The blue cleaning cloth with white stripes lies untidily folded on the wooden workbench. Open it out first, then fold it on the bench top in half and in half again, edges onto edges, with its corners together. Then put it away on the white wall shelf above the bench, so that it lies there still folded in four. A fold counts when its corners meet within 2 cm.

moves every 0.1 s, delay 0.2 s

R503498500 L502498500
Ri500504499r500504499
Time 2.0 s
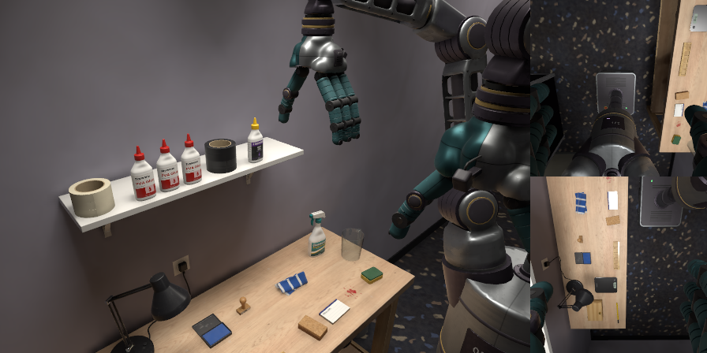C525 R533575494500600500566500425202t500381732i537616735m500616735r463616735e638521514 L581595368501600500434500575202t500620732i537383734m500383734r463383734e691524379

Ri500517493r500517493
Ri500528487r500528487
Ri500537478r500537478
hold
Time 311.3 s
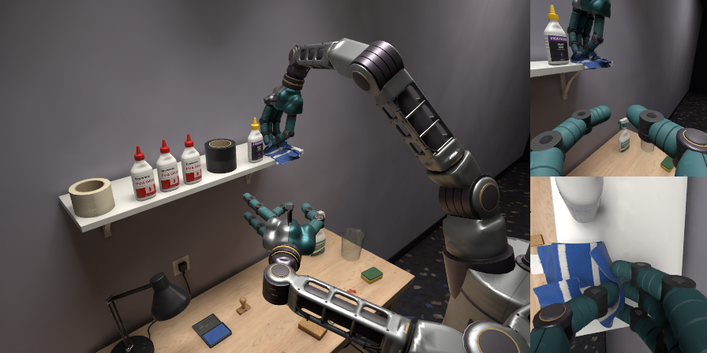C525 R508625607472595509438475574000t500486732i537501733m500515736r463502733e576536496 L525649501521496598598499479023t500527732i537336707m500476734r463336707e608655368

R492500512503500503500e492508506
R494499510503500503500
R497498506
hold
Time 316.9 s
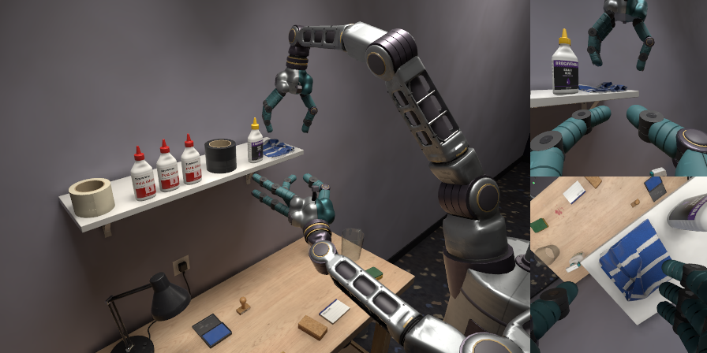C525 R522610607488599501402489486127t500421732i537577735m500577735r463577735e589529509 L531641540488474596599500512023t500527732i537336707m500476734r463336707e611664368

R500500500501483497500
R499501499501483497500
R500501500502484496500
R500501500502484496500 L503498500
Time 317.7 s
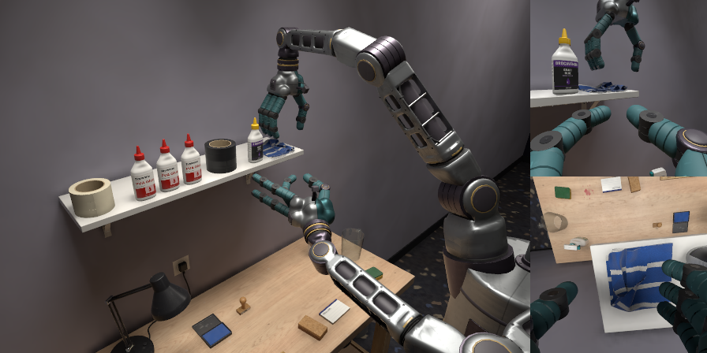C525 R520613608499600499421499438128t500421732i537577735m500577735r463577735e584534514 L531641540488474596599500512023t500527732i537336707m500476734r463336707e611664368

R502498499
hold
hold
hold
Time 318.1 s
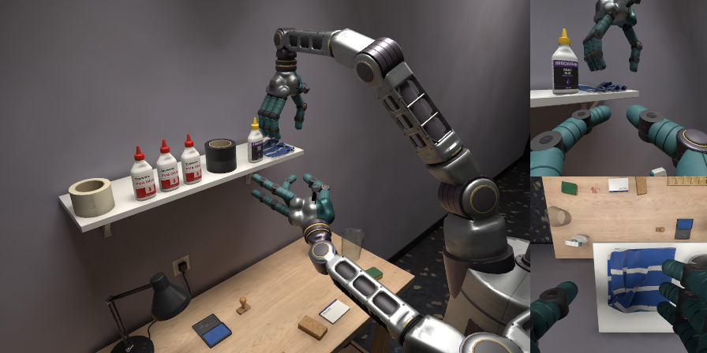C525 R520613608501600500425501434128t500421732i537577735m500577735r463577735e583535515 L531641540488474596599500512023t500527732i537336707m500476734r463336707e611664368

hold
R502499500
hold
R502498499
hold
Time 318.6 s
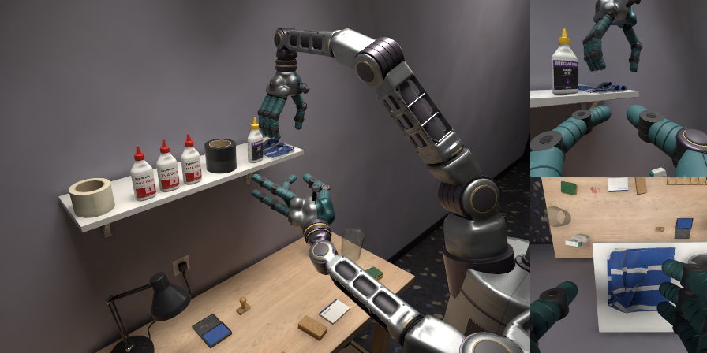C525 R520613608500600500425501434128t500421732i537577735m500577735r463577735e583535515 L531641540488474596599500512023t500527732i537336707m500476734r463336707e611664368

hold
R503510499e490508500
R503522498e489508497
R502528498
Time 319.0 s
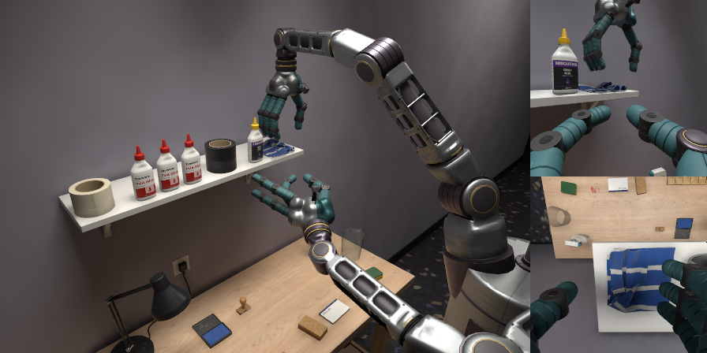C525 R519613608500600500425500434128t500421732i537577735m500577735r463577735e583535515 L531641540488474596599500512023t500527732i537336707m500476734r463336707e611664368

R503525499
R508519503
R513511507
R517503511
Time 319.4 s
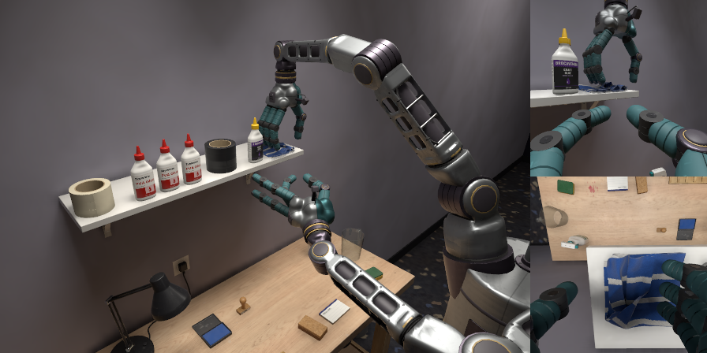C525 R520625607501600500425500434128t500421732i537577735m500577735r463577735e581536513 L531641540488474596599500512023t500527732i537336707m500476734r463336707e611664368

R519499513
R519497514e496505508 L502498500
R518497513e495506508
R518498513
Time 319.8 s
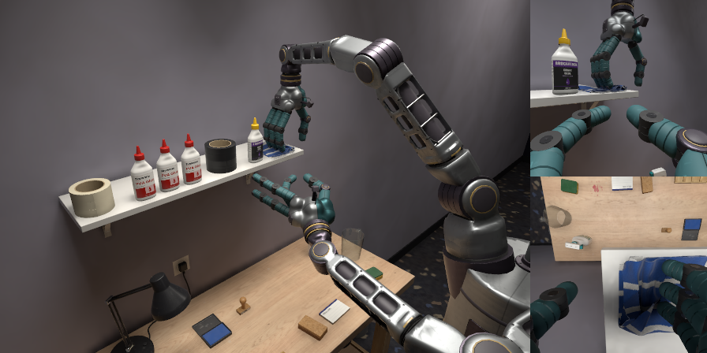C525 R526628612500600500425500434128t500421732i537577735m500577735r463577735e582536515 L531641540488474596599500512023t500527732i537336707m500476734r463336707e611664368

R518498513
R518498513
R518498513
R518498513
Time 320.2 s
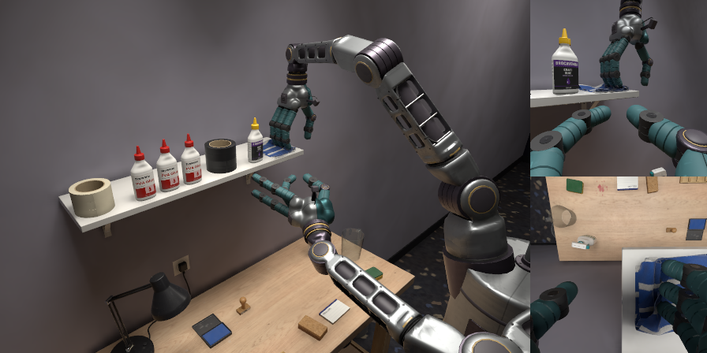C525 R532628618500600500425500434128t500421732i537577735m500577735r463577735e584536518 L531641540488474596599500512023t500527732i537336707m500476734r463336707e611664368

R518498513
R518497513e495508509
R517494512e494508509
R514483508e497505508
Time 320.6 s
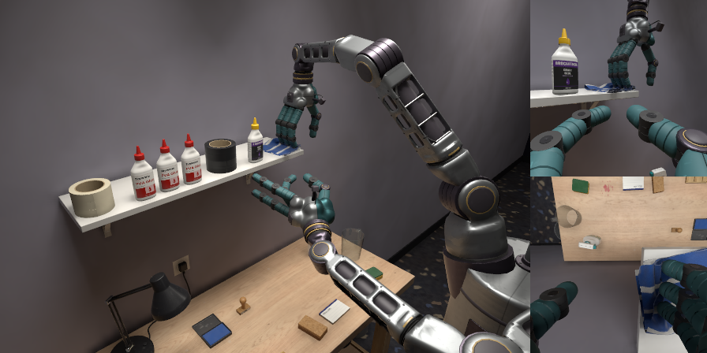C525 R539628624500600500425500434128t500421732i537577735m500577735r463577735e585536521 L531641540488474596599500512023t500527732i537336707m500476734r463336707e611664368

R507472502e499502506
R494470491
R481475480
R469481471
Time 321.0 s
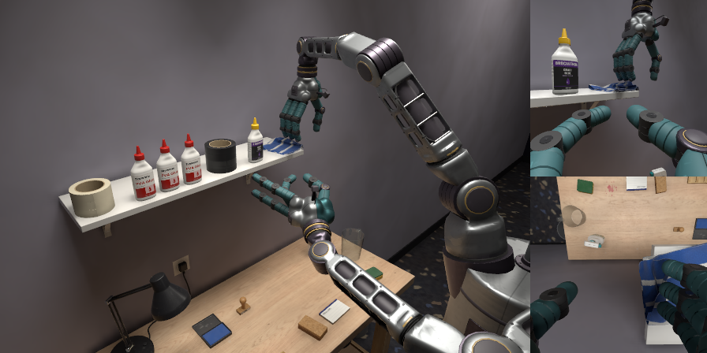C525 R542620627500600500425500434128t500421732i537577735m500577735r463577735e586536523 L531641540488474596599500512023t500527732i537336707m500476734r463336707e611664368

R466485468e486506491
R478491479
R494496492
hold
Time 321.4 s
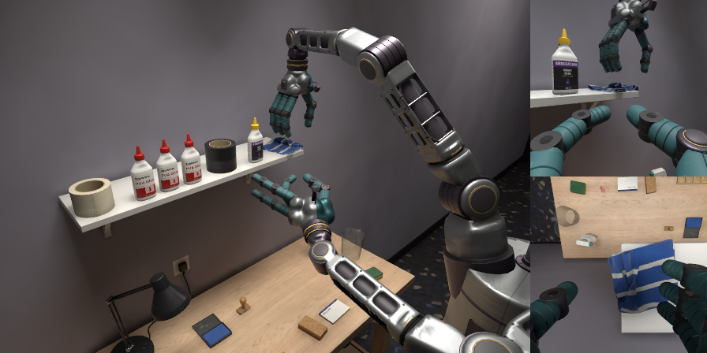C525 R529613616500600501425501434128t500421732i537577735m500577735r463577735e586534518 L531641540488474596599500512023t500527732i537336707m500476734r463336707e611664368

R506499501 L505497501
R504498499
hold
R501498497
